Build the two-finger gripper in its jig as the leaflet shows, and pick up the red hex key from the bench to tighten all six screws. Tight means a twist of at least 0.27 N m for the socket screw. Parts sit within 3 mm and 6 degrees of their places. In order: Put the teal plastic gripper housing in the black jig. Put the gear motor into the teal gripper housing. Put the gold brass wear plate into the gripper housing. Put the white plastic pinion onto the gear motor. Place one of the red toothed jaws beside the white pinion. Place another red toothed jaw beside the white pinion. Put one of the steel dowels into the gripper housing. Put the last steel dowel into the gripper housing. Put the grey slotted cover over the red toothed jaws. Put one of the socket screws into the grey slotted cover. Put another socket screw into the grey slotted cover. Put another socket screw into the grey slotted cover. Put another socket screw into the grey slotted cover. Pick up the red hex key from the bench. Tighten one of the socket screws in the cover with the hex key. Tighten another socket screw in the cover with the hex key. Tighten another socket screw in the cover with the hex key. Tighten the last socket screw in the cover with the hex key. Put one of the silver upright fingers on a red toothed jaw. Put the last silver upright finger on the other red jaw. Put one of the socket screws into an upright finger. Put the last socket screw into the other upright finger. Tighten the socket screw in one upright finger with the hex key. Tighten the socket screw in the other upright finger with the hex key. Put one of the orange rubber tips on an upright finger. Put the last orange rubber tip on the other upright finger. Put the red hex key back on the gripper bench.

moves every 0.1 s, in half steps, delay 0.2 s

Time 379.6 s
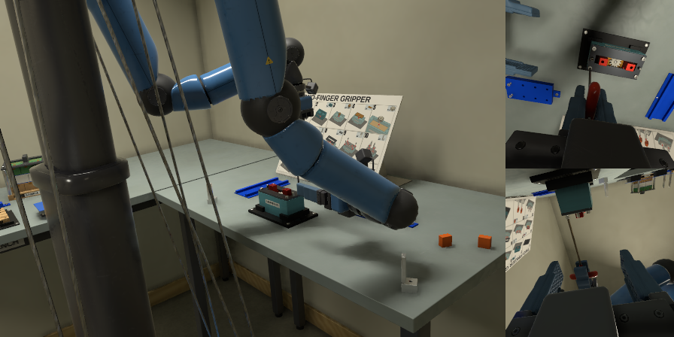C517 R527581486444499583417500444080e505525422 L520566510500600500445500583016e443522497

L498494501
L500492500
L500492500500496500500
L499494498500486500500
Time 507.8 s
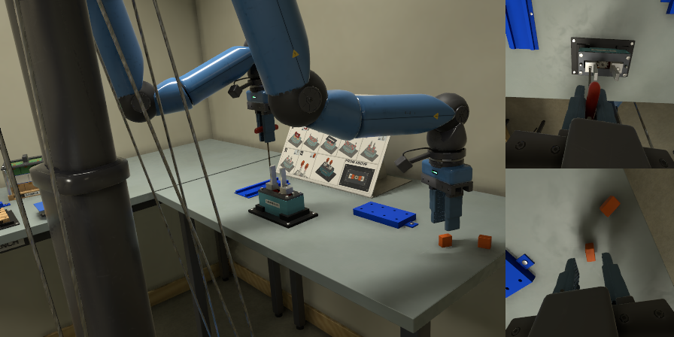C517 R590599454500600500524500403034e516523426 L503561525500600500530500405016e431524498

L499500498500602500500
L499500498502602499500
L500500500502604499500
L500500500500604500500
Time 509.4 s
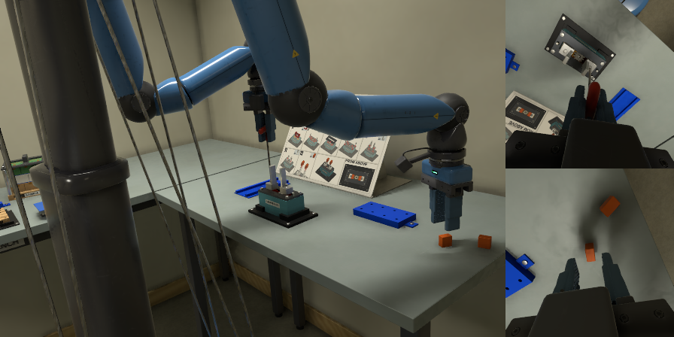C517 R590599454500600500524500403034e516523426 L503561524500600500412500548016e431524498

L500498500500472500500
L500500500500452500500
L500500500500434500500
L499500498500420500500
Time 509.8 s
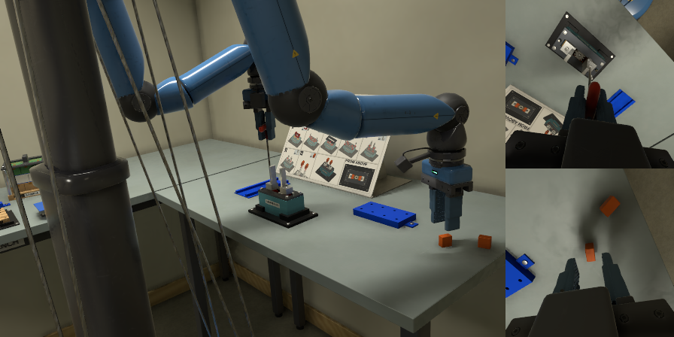C517 R590599454500600500524500403034e516523426 L503560525500600500405500533016e431524498

L499498498500408500500
L500498500500404500500
L500500500500404500500
L500500500500402500500
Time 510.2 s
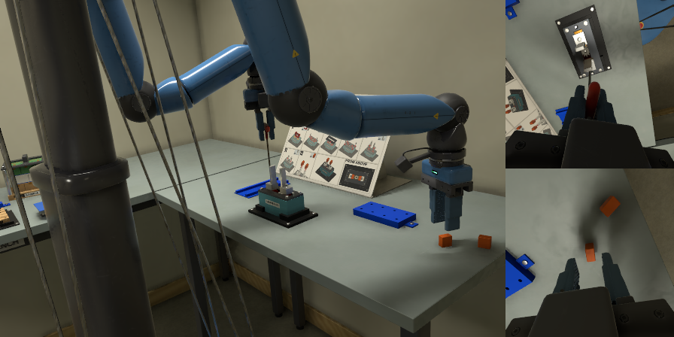C517 R590599454500600500524500403034e516523426 L503560525500600500405500469016e431524498

L500500500498402501500
L500498500498404501500
L500498500500402500500
L500500500500402500500
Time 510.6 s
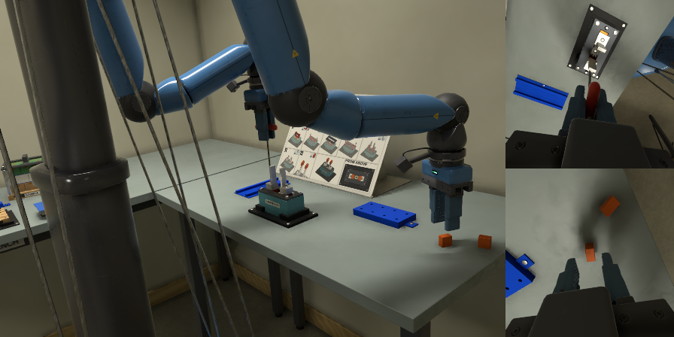C517 R590599454500600500524500403034e516523426 L503560525500600500451500413016e431524498

L499500498500402500500
L500498500500402500500
L500498500500404500500
L500500500500404500500
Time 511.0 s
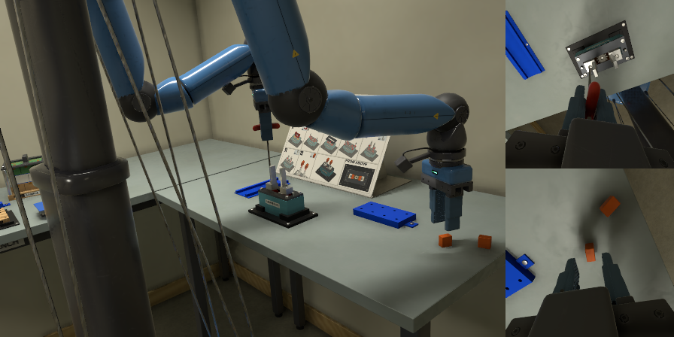C517 R590599454500600500524500403034e516523426 L503560525500600500524500403016e431524498

L500500500500402500500
L500500500499402498500
L500498500499402498500
L499498498500402500500
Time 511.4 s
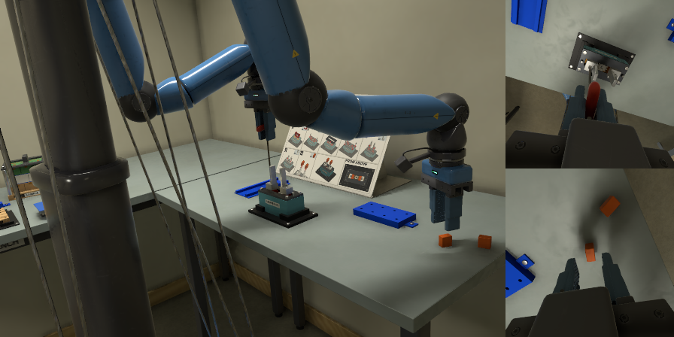C517 R590599454500600500524500403034e516523426 L503560525500600500578500438016e431524498

L499500498498402501500
L500500500498402501500
L500498500500402500500
L500498500500404500500
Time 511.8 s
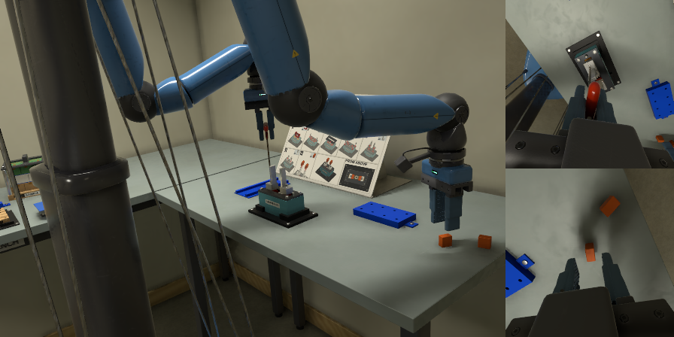C517 R590599454500600500524500403034e516523426 L503560524500600499598500518016e431524498

L499500498500404500500
L500500500500402500500
L500500500500404500500
L500498500500414500500
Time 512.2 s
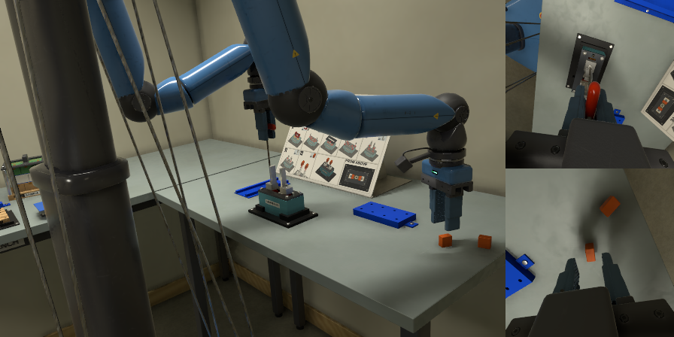C517 R590599454500600500524500403034e516523426 L503560524500600499567500574016e431524498

L500498500500426500500
L500500500500444500500
L500500500500464500500
L500502500500482500500
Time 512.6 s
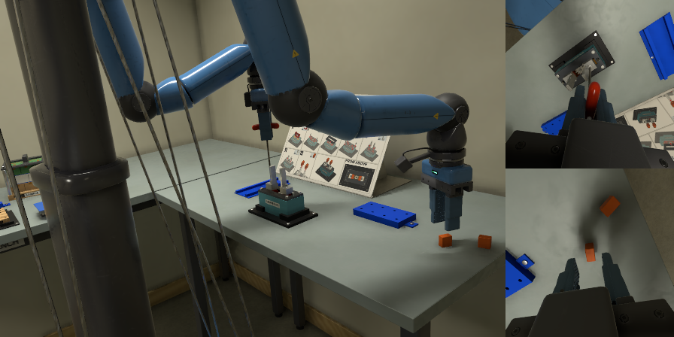C517 R590599454500600500524500403034e516523426 L503559524501600500508500600016e431524498

L500502500500494500500
hold
hold
L497500500
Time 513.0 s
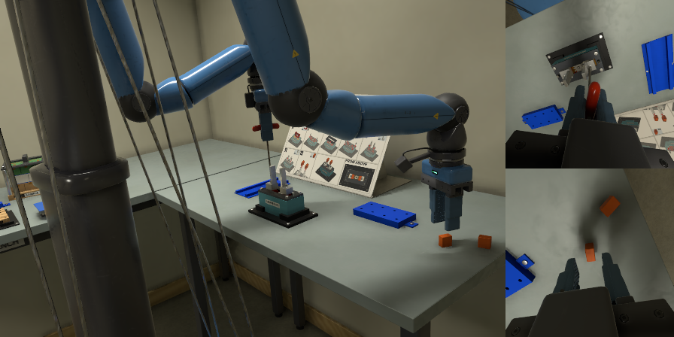C517 R590599454500600500524500403034e516523426 L503560524501600500490500600016e431524498

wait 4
L500500500
hold
L500502500
L500504500
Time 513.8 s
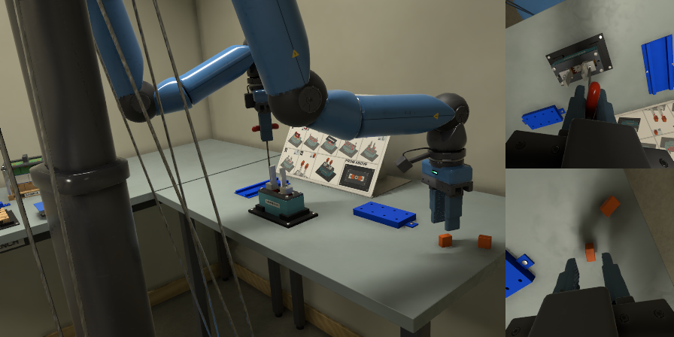C517 R590599454500600500524500403034e516523426 L503560524501600500490500600016e431524498

L500504500
L500504500500502500500
L500502500500510500500
L500500500500520500500
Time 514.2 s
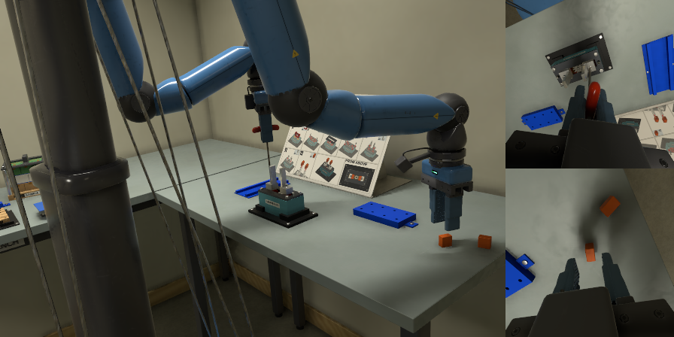C517 R590599454500600500524500403034e516523426 L503561524501600500491500600016e431524498

L500500500500516500500
hold
hold
L500500500500514500500
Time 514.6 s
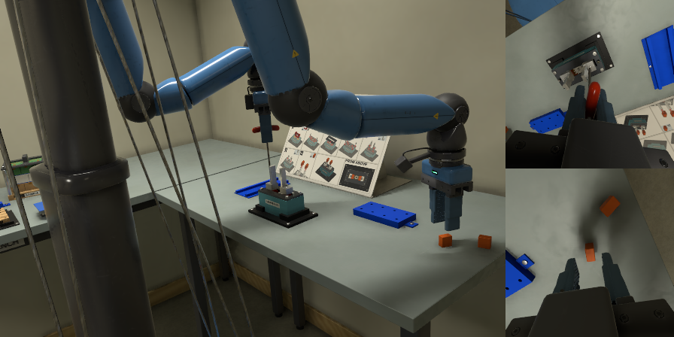C517 R590599454500600500524500403034e516523426 L503561524500600500501500600016e431524498

L500502500500532500500
L499502498500550500500
L499502498500568500500
L500502500500586500500
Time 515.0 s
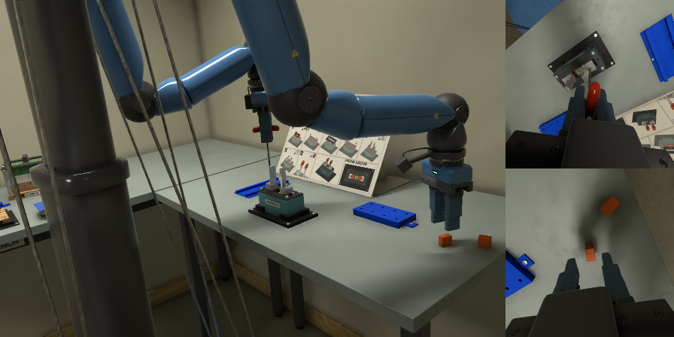C517 R590599454500600500524500403034e516523426 L503561524500600500523500597016e431524498

L500502500500598500500
L497500500500602500500
L497500500500602500500
L500500500500602500500
